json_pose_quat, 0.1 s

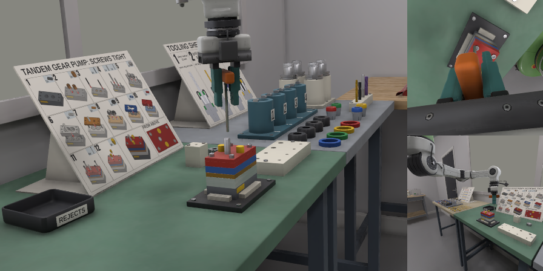R 662 -288 1018, 0 0 -100, -96 -27 0, 21. Base. Camera 612 724 1169, 10 -97 -21, -99 -8 -6
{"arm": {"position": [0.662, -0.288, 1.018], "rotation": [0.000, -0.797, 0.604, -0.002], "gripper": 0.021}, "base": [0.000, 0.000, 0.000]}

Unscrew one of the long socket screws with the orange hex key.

{"arm": {"position": [0.657, -0.281, 1.018], "rotation": [0.000, -0.756, 0.654, -0.002], "gripper": 0.000}}
